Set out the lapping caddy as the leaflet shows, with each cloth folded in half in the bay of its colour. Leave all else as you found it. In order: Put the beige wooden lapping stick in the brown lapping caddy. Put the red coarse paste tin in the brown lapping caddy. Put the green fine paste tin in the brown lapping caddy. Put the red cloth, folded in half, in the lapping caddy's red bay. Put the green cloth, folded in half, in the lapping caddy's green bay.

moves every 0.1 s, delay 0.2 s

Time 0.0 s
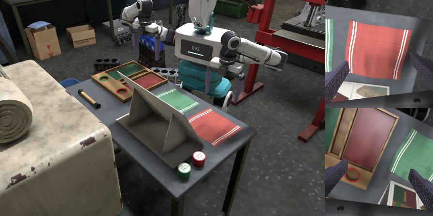C537 R478645561500600500585500447128e448612621 L567659486499600500585500447128e629625511

hold
R500498500 L500498500
R500493500e500493500 L500493500e500493500
R500486500e500486500 L500486500e501486500
R500481500e500481500 L500481500e500481500
R500477500e501479499 L500477500e499479500
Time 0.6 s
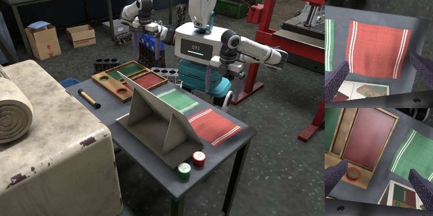C537 R478643561500600500585500447128e448611621 L567657486499600500585500447128e629624511

R500475500e502478499 L500475500e499478500
R500478500e501479500 L500478500e499479500
R500481500e500480500 L500480500e500480500
R500481500e500480500 L500481500e500480500
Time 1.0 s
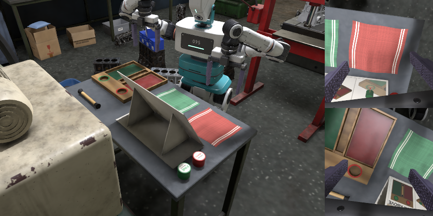C537 R478632561500600500585500447128e449601620 L567647486499600500585500447128e629615511

R500480500e500481500 L500481500e500480500
R500480500e500481500 L500481500e500481500
R500481500e500481500 L500481500e500481500
R500482500e500481500 L500482500e500481500
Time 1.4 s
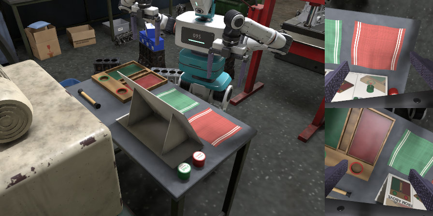C537 R478622561500600500585500447128e449590620 L567637486499600500585500447128e629604511

R500482500e500481500 L500481500e500481500
R500482500e499482500 L500482500e500482500
R500482500e499481500 L500482500e500482500
R500484500e499481501 L500484500e501482500
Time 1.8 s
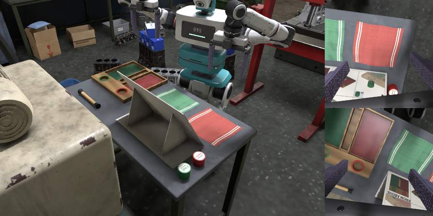C537 R478615561500600500585500447128e449584620 L567629486499600500585500447128e629597511

R500488500e498484501 L500488500e502484499
hold
L500499500
hold
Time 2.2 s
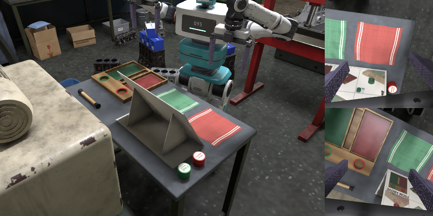C537 R478609561500600500585500447128e448576621 L567623486499600500585500447128e629589511

hold
hold
hold
R501500500
R503501500500501498500
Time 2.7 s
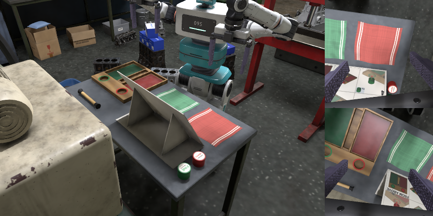C537 R478609561500600500585500447128e448576621 L567623486499600500585500447128e629589511

R506502499499501496500
R510504498498502494500e497502504
R514505498498503491500e497501506
R518505498499503489500e496503507
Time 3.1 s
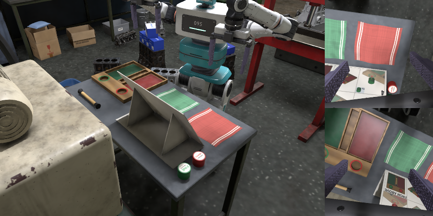C537 R480610561504600499584496446128e448576621 L567623486499600500585500447128e629589511

R521504498498504487500e494505507
R525503498498505484500e493507509
R529501498498506481500e493507511
R532497497499508479500e493507512
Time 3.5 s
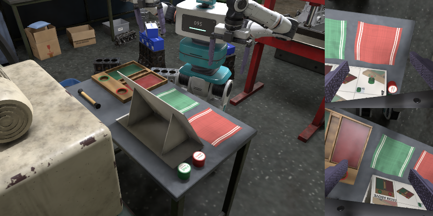C537 R489612560522597495578479441128e446578624 L567623486499600500585500447128e629589511

R534492497499508478500e493507512
R535486496498509476500e492509514
R534480495498510474500e492509517
R532473494498510472500e493508518
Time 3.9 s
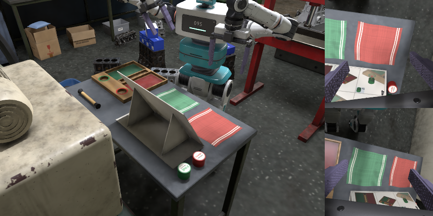C537 R504610558551585489560456434128e443581629 L567623486499600500585500447128e629589511

R529465492498511471500e494507519
R524458490497512470500e494508520
R517453488496513470500e495508521
R508449486496514470500e496507521
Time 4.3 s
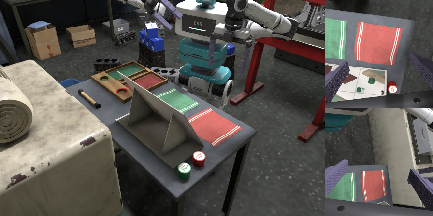C537 R517596555579556476524435428128e440584636 L567623486499600500585500447128e629589511

R499447484496516469500e496508523
R488448482497518469500e496510524
R476451481498520470500e498509523
R465456481500522470500e499510524
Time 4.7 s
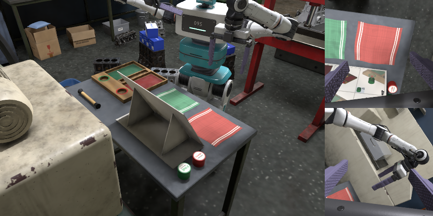C537 R520574549588514454475432432128e438587646 L567623486499600500585500447128e629589511

R454465481502523470500e499512524
R444477481505524471500e500511523
R437490482509525471500e500512522
R432504485512525470500e501513521
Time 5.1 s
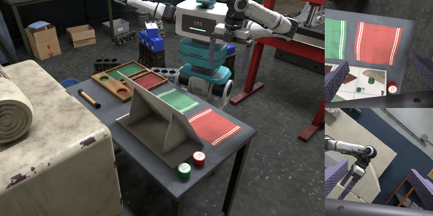C537 R502556540565480427427456448128e437591657 L567623486499600500585500447128e629589511

R429520488515524469500e502512518
R429536491519524468500e502511516
R433550495523522467500e502508514
R439564500525521465500e501508510
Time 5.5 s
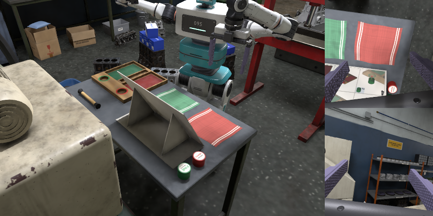C537 R471561533521478405403506477128e437597666 L567623486499600500585500447128e629589511

R448575505527520462500
R459583512529519460500
R472586520531519460500
R486584529531518461500
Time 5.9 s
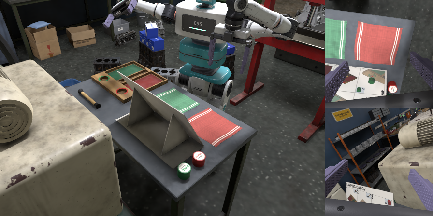C537 R446591534488516402422559520128e438601671 L567623486499600500585500447128e629589511

R499579536531518462500
R510571542532517464500
R519561546532516467500
R525549549532516469500e499492491
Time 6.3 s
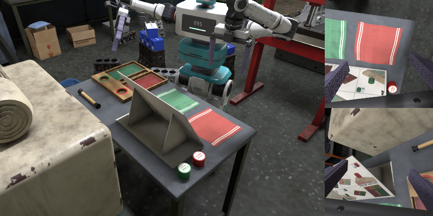C537 R442628548489567427476570567128e437602670 L567623486499600500585500447128e629589511

R528538551532517472500
R525528549532518477500
R517521541529519483500
R506515528524519490500
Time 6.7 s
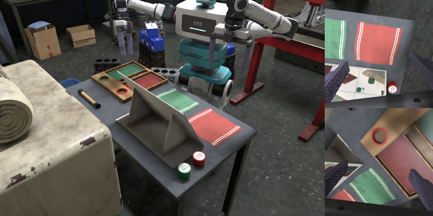C537 R454649573515595472526523594128e437599666 L567623486499600500585500447128e629589511

R495513516518518497500
R487511506513517503500
R484510500509516507500
R483509496506514508500
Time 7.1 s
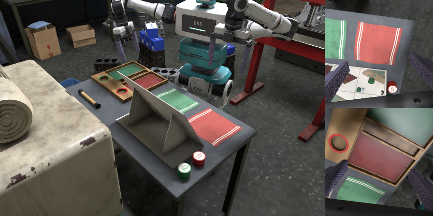C537 R454655582519598494550496586128e436598661 L567623486499600500585500447128e629589511

R482507495503512508500
R484506495502510508500
R487504495501508506500
R490503496500505505500
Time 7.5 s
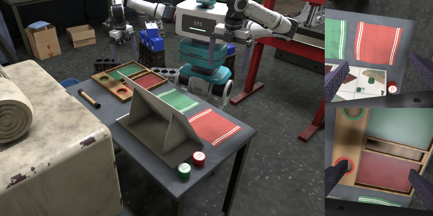C537 R446658580507600500568496573128e436595656 L567623486499600500585500447128e629589511

R494502497500503503500
R497501499500502502500
hold
hold
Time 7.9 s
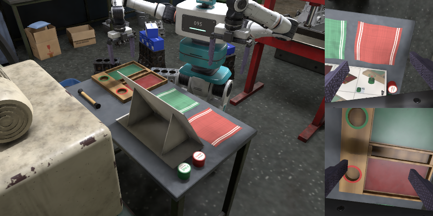C537 R443660579501600500574499568128e436594653 L567623486499600500585500447128e629589511

hold
L499500500
L497501501501499502500
L494502503501497504500
L491503506502496505500e505500501
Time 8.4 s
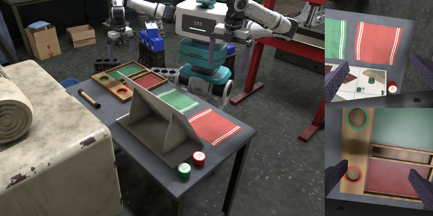C537 R442660579500600500574500568128e436594654 L566623486498600500585502447128e629589511

L487503508504494507500e505499501
R500500500 L483503510505492509500e506501501
L480504512506491511500e507502501
L477502515509489512500e509502502
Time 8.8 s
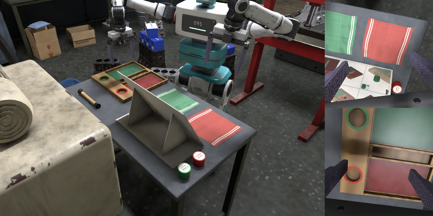C537 R442660579500600500574500568128e436594654 L560625490488599505589513456128e632590511

L475499519511486513500e511503502
L472497521514484515500e513504503
L470494523517483516500e514505503
L469489524520481516500e514505503
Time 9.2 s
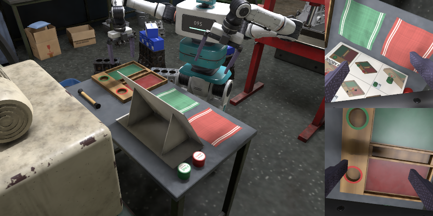C537 R442660579500600500574500568128e436594654 L549625497466593516591537479128e636591512

L469483525524478516500e515505504
L470477524529477515500e516506505
L471471521533476515500e516507505
L472466516537474515500e518508506
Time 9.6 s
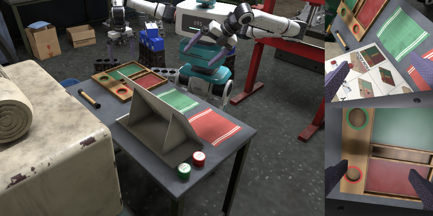C537 R442660579500600500574500568128e436594653 L537619507441576528581556518128e641592514

L476462510542474514500e519509507
L481459502546474513500e518510507
L485458491550474512500e519510508
L491461480554474511500e519510509
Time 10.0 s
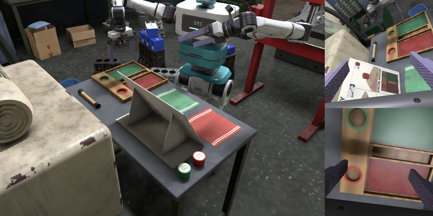C537 R442660579500600500574500568128e436594654 L525603513415541534550540576128e648595516

L498467470557475511500e519510510
L504475460559476511500
L510486452560476511500
L514499450559477510500
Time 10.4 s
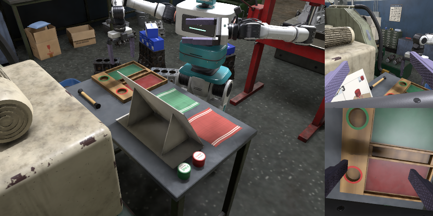C537 R442660579500600500574500568128e436594654 L523586499400499510509457590128e658600521

L514512453557479510500
L512525460554480508500
L509538469549480504500e502499502
L507546479544481500500e499498499
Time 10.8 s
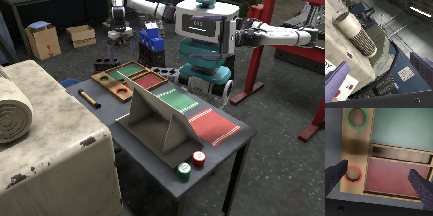C537 R442660579500600500574500568128e436594654 L529592479405493470500403523128e663603525

L507556487540482495500e494495496
L509561493537482491500e491493494
L513564499534482488500e490492493
L517563506531483486500e488493492
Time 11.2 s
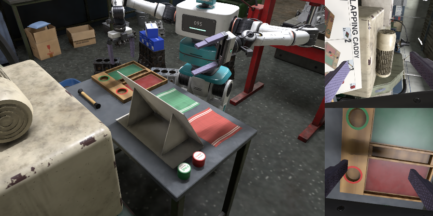C537 R442660579500600500574500568128e436594654 L533615473418524449498408460128e661602523

L521560514529485484500e487494492
L524557521527487482500e488494492
L526551528525489482500e487496492
L528544534524490481500e487496492
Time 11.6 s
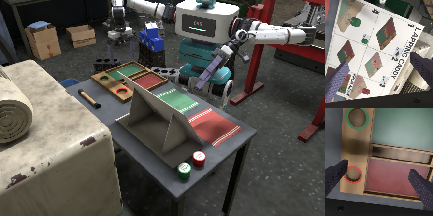C537 R442660579500600500574500568128e436594654 L541640477437560450495433426128e658600521

L530537537522492481500e488497493
L529530537519494482500
L528523536517496483500
L527516535515497484500
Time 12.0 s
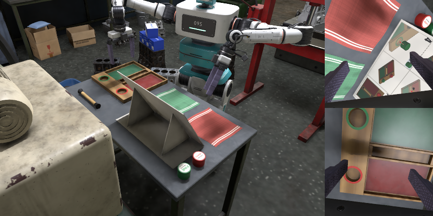C537 R442660579500600500574500568128e436594653 L553658493464588470492465407128e653599518

L525511531513498485500
L522508527511499487500
L518505522509499489500e494501496
L515502518507500491500e495504496
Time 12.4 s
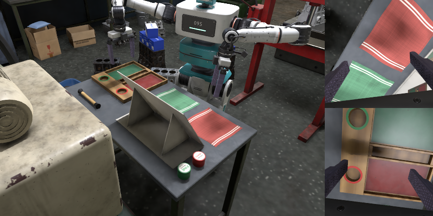C537 R442660579500600500574500568128e436594654 L565665508487599489491488401128e649597516

L511501513506500494500e496501498
L507501508504500496500
L504500504
hold
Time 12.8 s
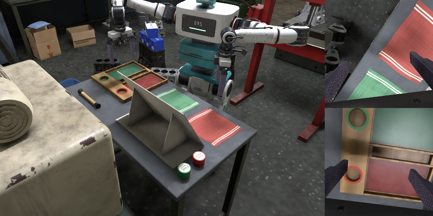C537 R442660579500600500574500568128e436594654 L571666516499600500491500400128e646598514

hold
hold
R493503493499500500493
R485506486499500501478
R476511477498500503500
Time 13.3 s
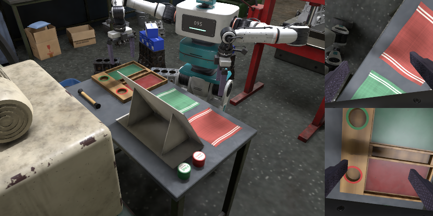C537 R442660579500600500574500568128e436594654 L572666516499600500491500400128e647598515

R469514469496500504463e500498478
R465516465496500505500
R462517464496500505483
R462517463495500505500
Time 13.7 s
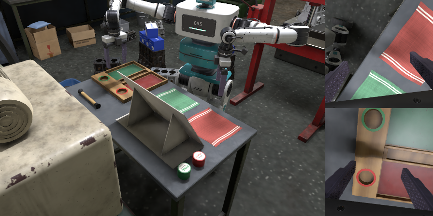C537 R433664569497600497574505568090e435594646 L571666516499600500491500400128e647598515

R462516463495500505483e502507469
R461516463495500506500e504507467
R461517464495500506487e505512467
R465520468495500505500e505517469
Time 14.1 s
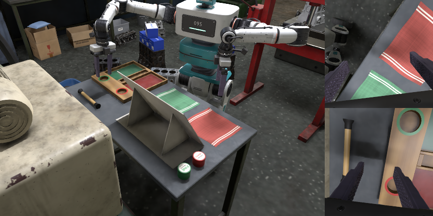C537 R416672553491599491573513567056e436597632 L571666516499600500491500400128e647598515

R471523473496500504500e506519471
R482523483497500503500e504516481
R493521492e502510492
R498512497499500502500e500506498
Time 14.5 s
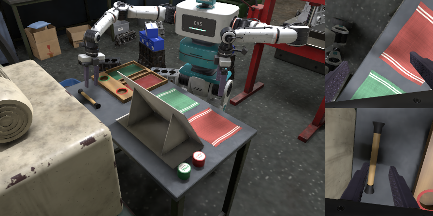C537 R400682537484598485572522566043e439605616 L571666516499600500491500400128e647598515

R499503499e499502500
hold
hold
R499508498
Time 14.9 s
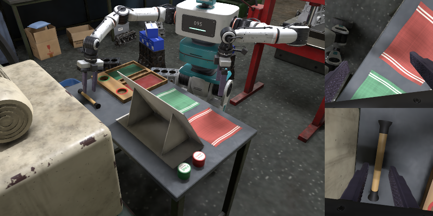C537 R399686536483597484572523566043e440607615 L571666516499600500491500400128e647598515

R498515497
R498518496
R498517496
R498515497
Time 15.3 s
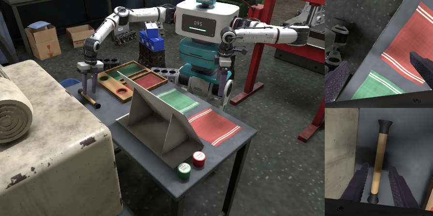C537 R399690536482597484572524566043e440609614 L571666516499600500491500400128e647598515

R497513498500500500460
R498507498500500500460
R500502499500499500460
hold
